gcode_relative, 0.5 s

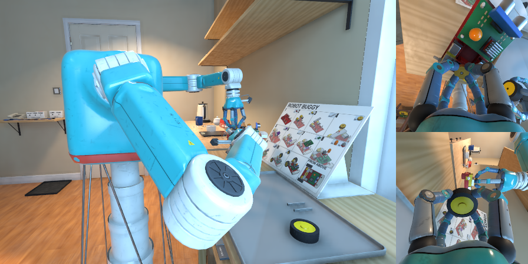R 401 -101 948, 33 93 -19, 71 -11 70, 49, tips 0 -31 122, 31 0 122, 0 32 123, -31 0 122. L 465 60 978, 7 -3 -100, 80 -59 7, 18, tips 0 16 122, 17 0 123, 0 -16 122, -15 0 122. Base. Camera 63 -761 1111, 27 95 -17, 96 -27 -1

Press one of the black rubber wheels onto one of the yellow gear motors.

T1 G91 G1 X3.8 Y25.1 Z4.6 A9.0 B-3.3 C-0.2 S34.3
T2 G91 G1 X0.7 Y-5.9 Z6.8 A-0.7 B-0.7 C6.8 S3.6
T2 M100 (index) 0.0 0.0 -1.0
T2 M100 (ring) 0.0 0.0 -1.0
